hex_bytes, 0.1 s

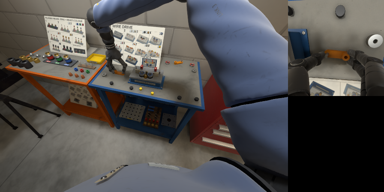R -196 504 664, 10 99 -3, -95 10 30, 64, tips 0 -43 176, 15 43 178, -15 43 178. Base. Camera 535, 0 77 63, 100 0 0

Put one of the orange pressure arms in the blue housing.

7FE7FF7A5800800800AD4800800800800800800800800800800800800
